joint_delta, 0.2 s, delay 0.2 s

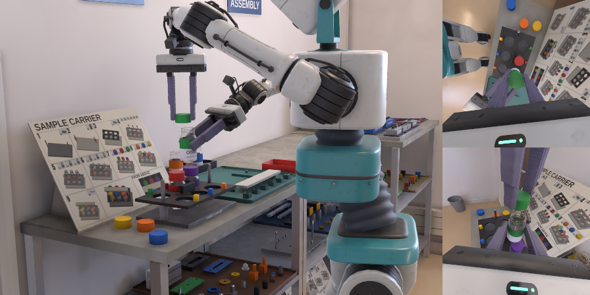R joints 95 69 -103 137 48 -29 43, 455 -86 181, 57 65 -50, 75 -66 0, 46. L joints 120 -5 -101 61 122 -94 164, 464 -68 261, 0 0 -100, 99 17 0, 42. Torso joints 359. Base. Camera -61 1422 446, 27 -95 -17, -96 -27 -2

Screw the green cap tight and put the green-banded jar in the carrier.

R500501500500500501500490 L492480499502496515533490 B500500500
